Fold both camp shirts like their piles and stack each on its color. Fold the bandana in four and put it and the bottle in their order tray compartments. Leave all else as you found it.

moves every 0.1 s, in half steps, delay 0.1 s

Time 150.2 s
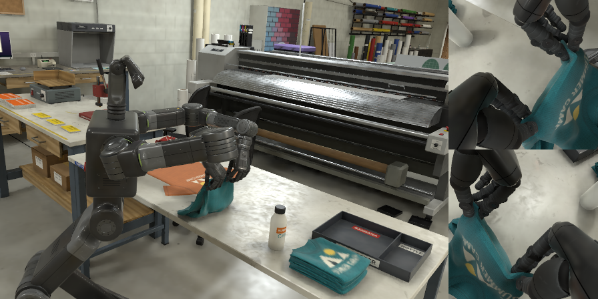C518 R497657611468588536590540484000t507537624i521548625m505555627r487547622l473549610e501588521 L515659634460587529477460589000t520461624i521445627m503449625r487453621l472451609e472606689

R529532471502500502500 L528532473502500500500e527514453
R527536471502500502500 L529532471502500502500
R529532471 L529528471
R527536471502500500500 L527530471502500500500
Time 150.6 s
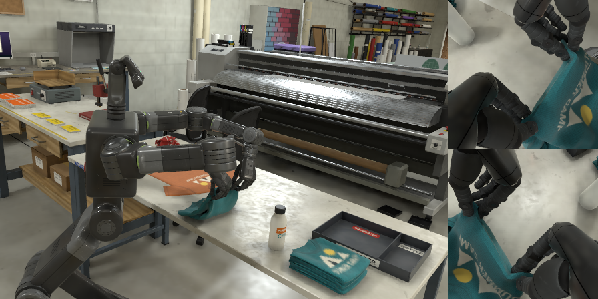C518 R503663605467587538590541484000t507537624i521548625m505555627r487547622l473549610e500593514 L521666629459586529477459588000t520461624i521445627m503449625r487453621l472451609e476609680

R525536471 L526530475
R525534471502500500500 L526530475502500500500
R527532471e492516472 L528530473
R529532469 L528528473
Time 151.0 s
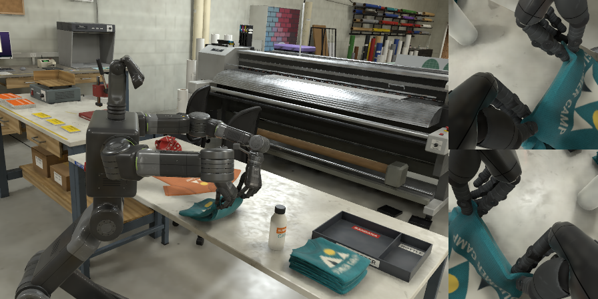C518 R509670600466586539589542485000t507537624i521548625m505555627r487547622l473549610e499598509 L527672624458585530477458588000t520461624i521445627m503449624r487453621l472451609e480613670

R529532471 L528528473
R528530473 L526526475
R525528477 L523524476
R518522481 L516520483
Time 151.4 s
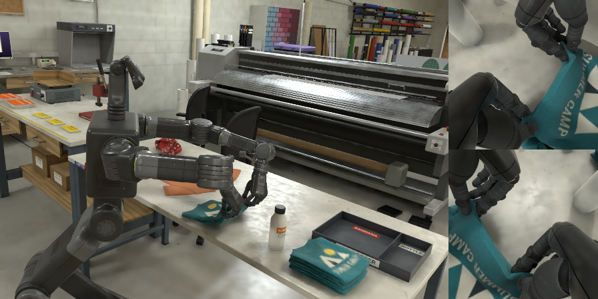C518 R515677594466586539589542485000t507537624i521548625m505555627r487547622l473549610e498601505 L533677618458585530477458588000t520461624i521445627m503449624r487453621l472451609e482617658

R513516486 L511514488
hold
hold
R498498502
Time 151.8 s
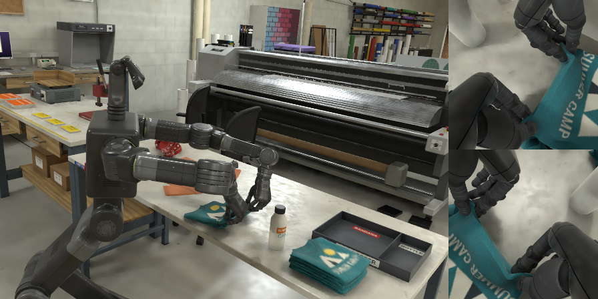C518 R517680592466586539589542485000t507537624i521548625m505555627r487547622l473549610e497603504 L535680616458585530478458588000t520461624i521445627m503449624r487453621l472451609e482618653

hold
L498498502
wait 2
R497498503
R497498505
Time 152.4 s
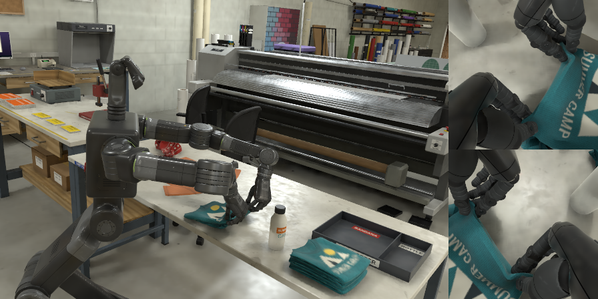C518 R517680592467586539589542485000t507537624i521548625m505555627r487547622l473549610e497603504 L535680616458586530477458588000t520461624i521445627m503449624r487453621l472451609e482618653

hold
hold
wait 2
R500504498498500500500 L498504500498502500500
R503512497497500497500 L500510498497502497500
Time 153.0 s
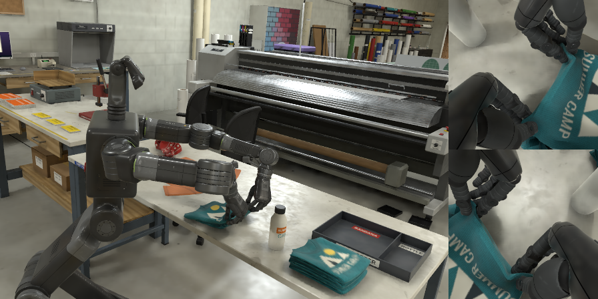C518 R517680592467586539589542485000t507537624i521548625m505555627r487547622l473549610e498603504 L535680616458586530477458588000t520461624i521445627m503449624r487453621l472451609e482618652

R505516495 L501514496497500497500
R505516495497500497500 L502512498497500497500
R505514495497500495500 L502512498497500497500
R505514497497500495500 L502512498497500497500
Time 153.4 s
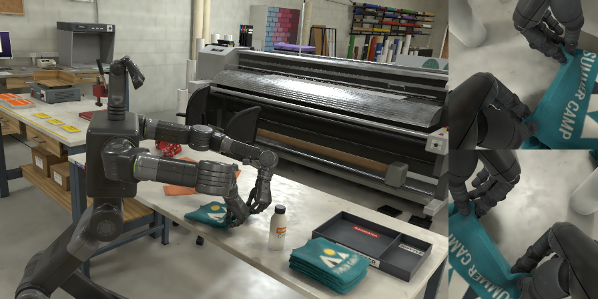C518 R519683591468587537590540484000t507537624i521548625m505555627r487547622l473549610e498604505 L536683615459587529477460589000t520461624i521445627m503449624r487453621l472451609e482620651

R502508498 L500508500497500497500
R500502500498502500500
hold
L496498501
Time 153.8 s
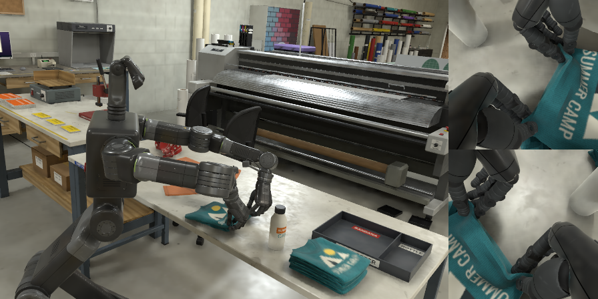C518 R519685590469588536591539483000t507537624i521548625m505555627r487547622l473549610e498605505 L537685615461588527477462589000t520461624i521445627m503449624r487453621l472451609e482621652

hold
R498494500498498498500t511528489i498488495m499490495r500502500l499502500 L498496500500500498500t498476489i499519492m501504498r500497501l500498500
R501486496t509512495i500502499m499501497r499511501l498510501e498486500 L501490496498500498500t497493496i500504498m501493500r500491501l498490501
R504474493495498493500t509492500i502518501m499511498r499521501l499521500 L506480493495500493500t495513500i501486500m501481501r499474502l499479501
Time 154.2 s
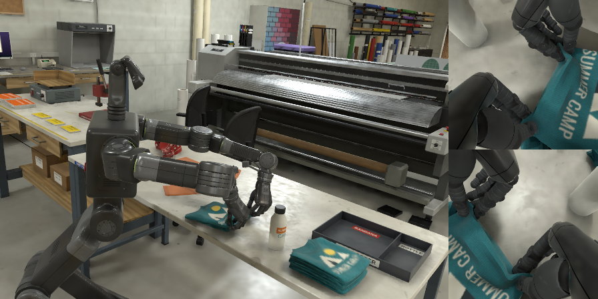C518 R520684590470589535591538483001t506537624i518550625m504556627r487550622l472552610e498604505 L537685615461588527476462590001t520461624i520444627m504446625r487450622l471447610e482621652

R506462493490500488500t509485500i502521501m500517499r499522500l501522499 L509466488490500488500t495521500i501482499m501484500r499476500l500478500
R505452495485500483500t506482501i501520499m500515499r501514499 L513456486485500483500t497523500i500480498m500483500r501483499
R504446499482500480500t501490500i501510499m500508499r501506499 L513446486481500482500t499512500i500490498m500491500l501492499e500474547
R503446497481494482500t500497500i501503499m500501500l500502500 L513444488483496482500t500503500i500497499m500495500l501495499
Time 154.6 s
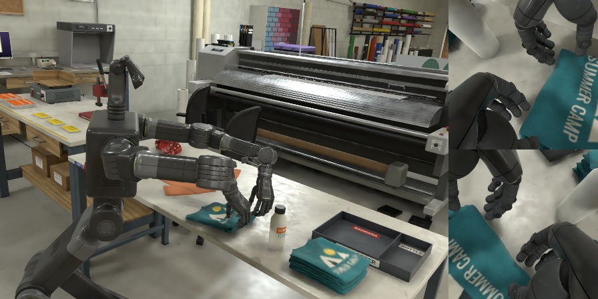C518 R521676588479594528594527480037t516521624i521573625m504573625r487572621l473574609e498598506 L540678611470593520473472592043t515483624i521424625m504425625r488425622l471425610e481617658

R501452494485486484500i500499500 L506446491489490483500
R500456490490478488500e488468489 L504450491493484486500
R501458486494474490500 L504452493494480489500
R497458485494472490500 L504456491496478489500
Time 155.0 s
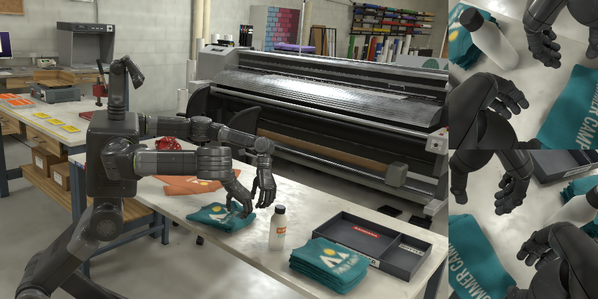C518 R522668586485597519598517491036t515521624i521572625m504572625r487572621l472575609e496592505 L542668609478597512463480591043t515482624i521425625m504424625r488425622l472422609e480612667

R496458483493472492500 L504456493496478489500
R490460481494472490500 L502456492496478489500
R487462477494474490500 L501456494496478489500
R483464474494474490500 L501458494498480489500
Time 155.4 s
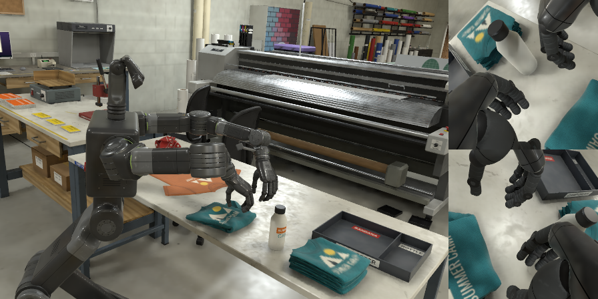C518 R521661582488599512599511508036t515521624i521572625m504572625r487572621l472575609e492589499 L543660607484598507449485584043t515482624i521425625m504424625r488425622l472422609e479607673

R480464471493472492500 L499460494498480489500e492466519
R477464466493472492500 L497460493496480491500e492464517
R475466462494472490500 L497460493496478489500
R472468461494474490500 L495460493496478489500
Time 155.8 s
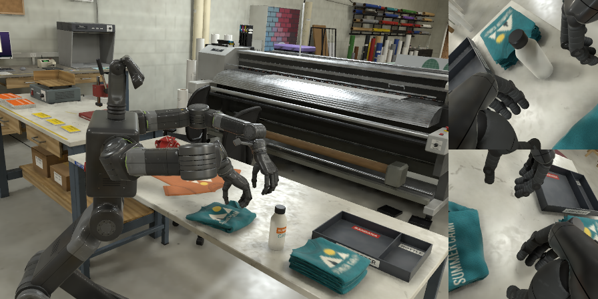C518 R518654575492600506596506526036t515521624i521572625m504572625r487572621l472575609e485587489 L544653605489599504437491577043t515482624i521425625m504424625r488425622l472422609e477600676

R468472458494472490500 L495462495498478489500
R468472458493472492500 L493466496498480491500
R470476459493474492500 L493470496498482491500
R473482464495478493500 L493474496498484491500
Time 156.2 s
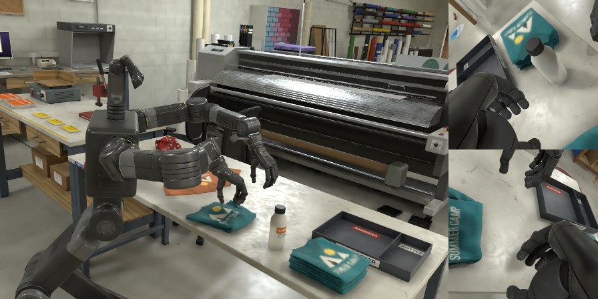C518 R513649567498600501591502543036t515521624i521572625m504572625r487572621l472575609e475590479 L543647604496600501426496568043t515482624i521425625m504424625r488425622l472422609e475594679

R478488471495484495500 L492480498497486493500
R485492483497490497500 L494486499497492495500
R491494494
hold
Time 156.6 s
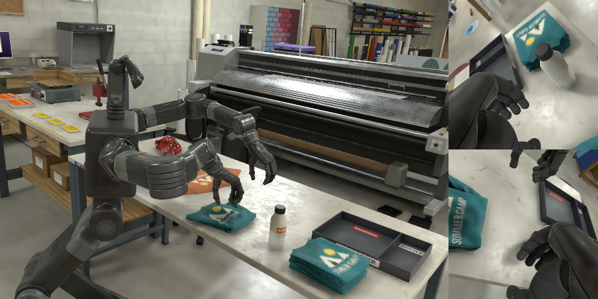C518 R510648563500600499587500550036t515521624i521572625m504572625r487572621l472575609e469592474 L543644603499600500422500563043t515482624i521425625m504424625r488425622l472422609e474592680

hold
hold
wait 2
L497498503
L497498505
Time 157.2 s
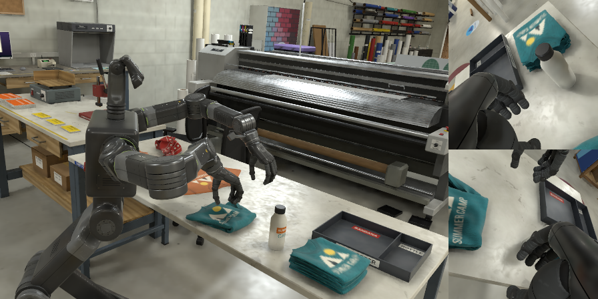C518 R510648563500600499587500550036t515521624i521572625m504572625r487572621l472575609e469592474 L543644604499600500422500563043t515482624i521425625m504424625r488425622l472422609e474592680

hold
hold
hold
R498496491500498500500 L502496492500496500500t500503500i500497500m500497500r500496500l500497500
R496492481 L506494483500494500500t500508500i500491500m500491500r500491500l501494500
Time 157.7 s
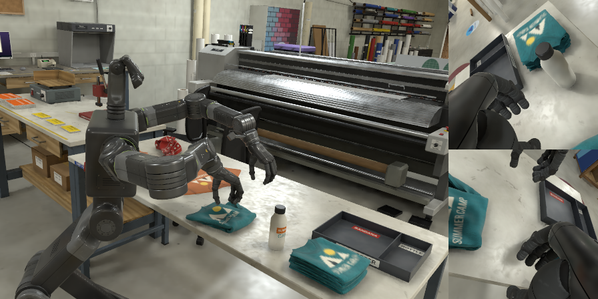C518 R510648563500600499587500550036t515521624i521572625m504572625r487572621l472575609e469593474 L543644604499600500422500563043t515482624i521424625m504424625r488425622l472422609e474592680

R493486466500498500500 L513490468500490498500t500512500i500488500m500488500r500487500l501491500
R491482455500496500500 L518490457500486498500e514482446
R491478445500494500500e437534462 L519488449500482500500
R492476441500494500500 L520490447500480500500
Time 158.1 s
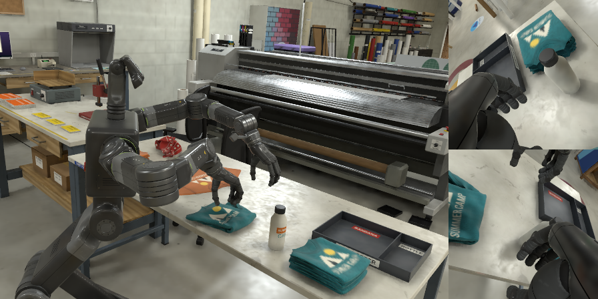C518 R509645556500600499586500552036t515521624i521572625m504572625r487572621l472575609e460598467 L546643597499600500418500557066t515493624i521413625m504412625r488412622l473412609e477589671

R492476441500494500500 L520488447500480500500
R492482443500494500500 L519496449500480500500e514510434
R492482443 L519496449500480498500e514520434
R493480445500496500500 L519496449500482498500e512526433
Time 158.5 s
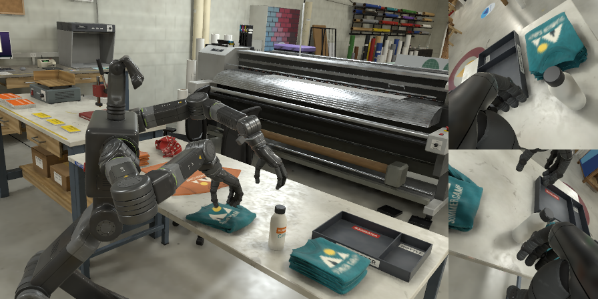C518 R508642544500600500583500555036t515521624i521572625m504572625r487572621l472575609e448607462 L550642587499600500411499545067t515494624i521412625m504412625r488411622l473412609e479590658

R495480446500494500500 L518496447500482498500e509526428
R495480446500494500500 L517498448500482500500e506528426
R497484446498492500500 L517504450500486500500e502530425
R499484447498490500500e468530497 L516510452
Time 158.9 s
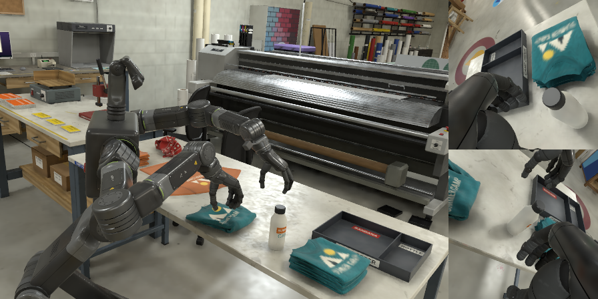C518 R507638533500600500582500558036t515521624i521572625m504572625r487572621l472575609e440614460 L554642577499600500406499534067t515494624i521412625m504412625r488411622l473412609e481595645

R503486449500488500500 L514520456500496498500
R501488455500488502500 L510532461
R501488465500490500500 L509526469
R499492477498492500500 L505520478
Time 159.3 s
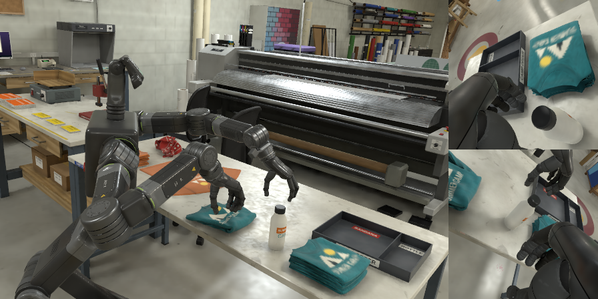C518 R508636523500600500577500564036t515521624i521572625m504572625r487572621l472575609e436618460 L557646568499600500405499532067t515494624i521412625m504412625r488411622l473412609e480600634

R498494489 L500510490
hold
L498498502498500500500
hold
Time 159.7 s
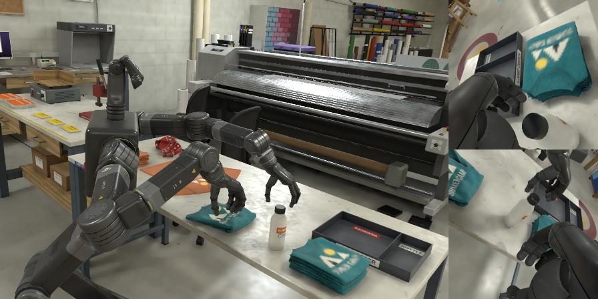C518 R508636521500600499575500566036t515521624i521572625m504572625r487572621l472575609e435619460 L558649566499600500405499532067t515494624i521412625m504412625r488411622l473412609e480601631

L498498502
L498500502
L500506502
L500510502
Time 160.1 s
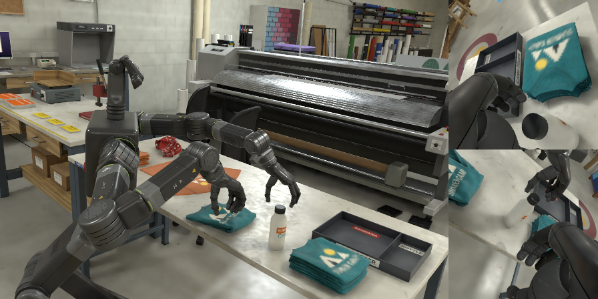C518 R508636521500600499575500566036t515521624i521572625m504572625r487572621l472575609e435619460 L558649566499600500405499532067t515494624i521412625m504412625r488411622l473412609e480602631

L500512502
L499510504
L499510504
L499510504
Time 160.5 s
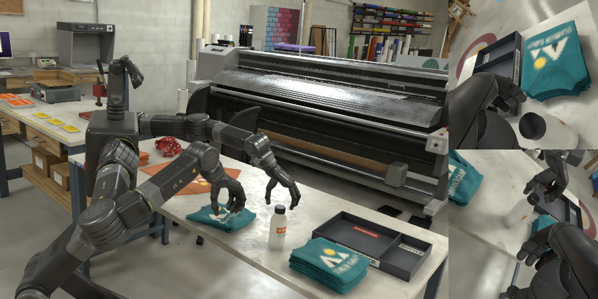C518 R508636521500600499575500566036t515521624i521572625m504572625r487572621l472575609e435619460 L558651566499600499405500532067t515494624i521412625m504412625r488411622l473412609e480603631

L500510502
L500510502
L500510502
L500510502
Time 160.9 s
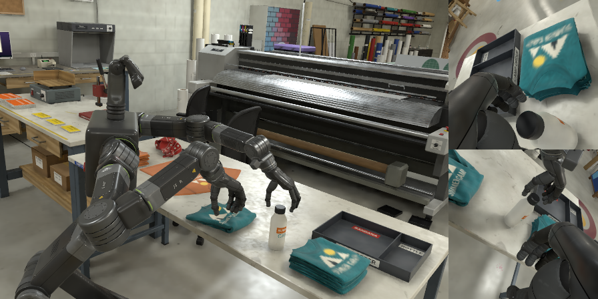C518 R508636521500600499575500566036t515521624i521572625m504572625r487572621l472575609e435619460 L559654566499600500405499532067t515494624i521412625m504412625r488411622l473412609e480604631

L500510502
hold
hold
hold
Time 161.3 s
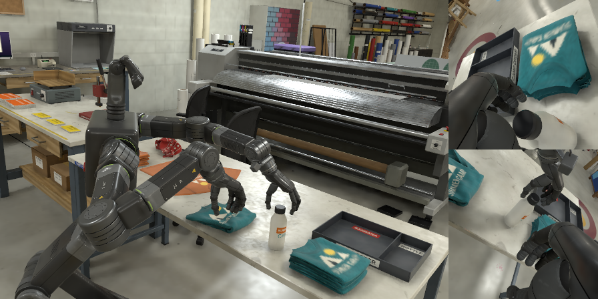C518 R508636521500600499575500566036t515521624i521572625m504572625r487572621l472575609e435619460 L559656566499600500405500532067t515494624i521412625m504412625r488411622l473412609e480605631

Lt500496500i500504500m500502500r500502500l499503500
Lt500493500i500507500m500505500r500504500l499505500
Lr500504500l500505500
Lt500495500i500506500m500505500r500504500l500505500
Lt500495500i500505500m500505500r500505500l500505500
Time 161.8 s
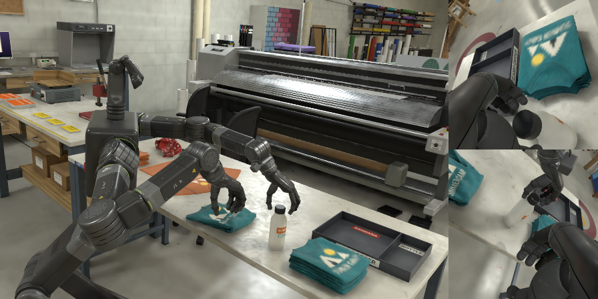C518 R508636521500600499575500566036t515521624i521572625m504572625r487572621l472575609e435619460 L559656566499600500405500532056t515488624i521419625m504416625r488415622l473418609e480605631

Li500505500m500505500r500505500l500505500
Lt500496500i500504500m500505500r500505500l500505500
Lt500496500i500504500m500505500r500505500l500505500
Lt500496500i500504500m500505500r500505500l500505500
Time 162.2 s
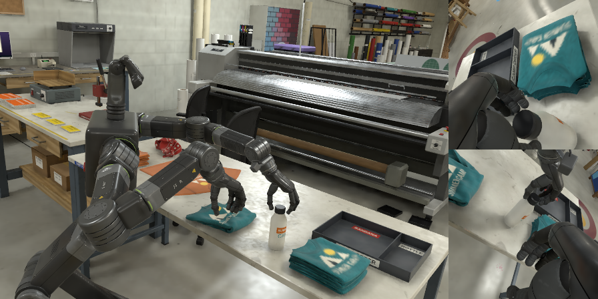C518 R508636521500600499575500566036t515521624i521572625m504572625r487572621l472575609e435619460 L559656566499600500405500532045t515483624i521425625m504423625r488421622l472424609e480605631

Lt500496500i500504500m500504500r500505500l500505500
Lt500496500i500504500m500504500r500506500l500505500
Lt500496500i500503500m500504500r500506500l500505500
Lt500500501i500504500m500504500r500506500l500505500
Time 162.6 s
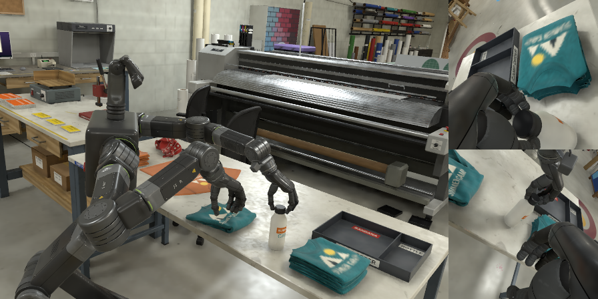C518 R508636521500600499575500566036t515521624i521572625m504572625r487572621l472575609e435619460 L559656566499600500405499532035t515479624i521429625m504428625r488428622l472431609e480605631

Lt500501500i500499500m500504500r500506500l500505500
Lt500501500m500505500r500506500l500505500
Lt500497499i500499500m500499500r500503500l500503500
Lt501488498i500505499m500501499l500497500
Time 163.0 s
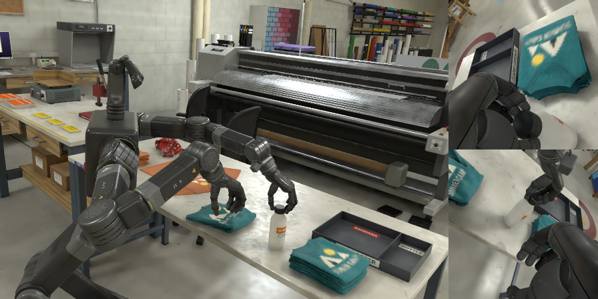C518 R508636521500600499575500566036t515521624i521572625m504572625r487572621l472575609e435619460 L559656566499600500405500532035t515481625i521429625m504432625r488436622l472437609e480605631

Lt501482497i500508499m500502499
Lt501486498m500505499
Lt501486497i499509498m500506498
Lt501484496i499511498m500507498
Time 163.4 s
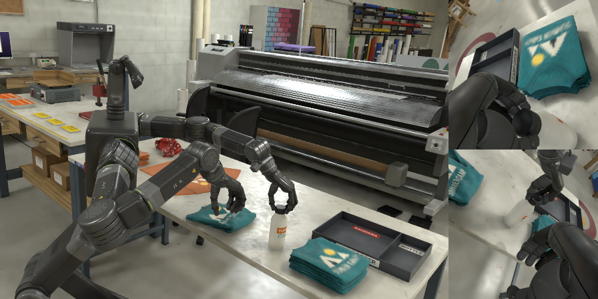C518 R508636521500600499575500566036t515521624i521572625m504572625r487572621l472575609e435619460 L559656566499600500405500532031t515476624i522430625m504430625r488436622l472434609e480605631

Lt501483496
Lt501481495i500512497m500508497r500501500l500501500
Lm500508498
Lt501480495
Li499512497
Lt501479494m501508497
hold
L499500504t501478494i499513497
hold
Lt501477493m500509497
Lt501475492i499515496
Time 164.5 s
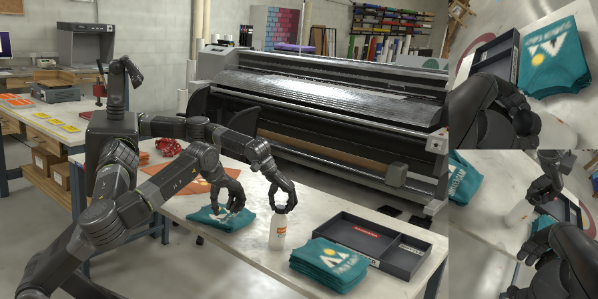C518 R508636521501600499575500566036t515521624i521572625m504572625r487572621l472575609e435619460 L559656566499600499405500532030t515476624i521431625m503431625r488437622l472435609e480605631

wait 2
L497486503
L496472507498502500500
L496456518
L496450528
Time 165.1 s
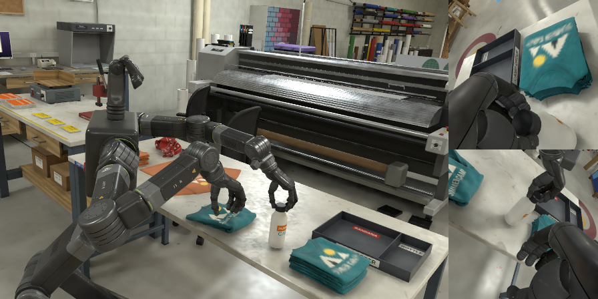C518 R508636521500600499575500566036t515521624i521572625m504572625r487572621l472575609e435619460 L559652567499600499405500532030t515476624i521431625m503431625r488437622l472435609e481604633

L500448547e504466540
R498498502 L503454564
L507460583
L509470590
